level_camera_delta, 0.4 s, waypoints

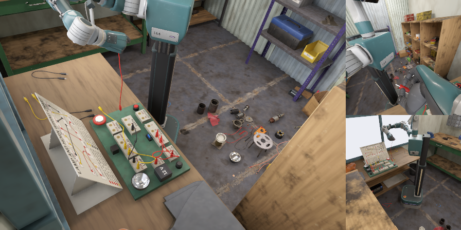R -139 613 928, -1 70 72, 100 0 1, 1, tips 18 35 106, 19 56 108, 7 45 63, -10 43 56, -22 42 51. Base. Camera 1791, 10 74 67, 99 -14 0

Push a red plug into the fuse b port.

R500500500500500500499t500505498i501496498m500500500r499500499l500499500 B500500500
